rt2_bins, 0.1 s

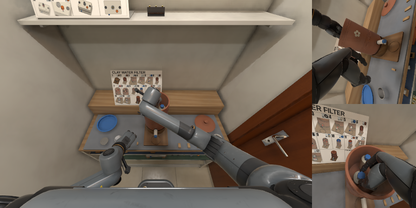R 568 36 335, 4 32 -95, 82 -55 -16, 11, tips 15 25 124, 25 60 126, 6 45 63, -14 43 56. L 365 164 253, 34 30 -89, -81 58 -11, 20, tips 17 -21 124, 26 -72 125, 6 -44 74, -13 -40 66. Base. Head 0 50. Camera 127 0 875, 64 0 -77, 0 -100 0

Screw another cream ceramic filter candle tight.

0 128 127 128 128 128 128 214 128 126 128 128 130 128 128 128 128 128 128 128 128 128 128 128 128 128 201 128 128 128 128 128 128 128 128 128 128 128 128 128 128 128 128 128
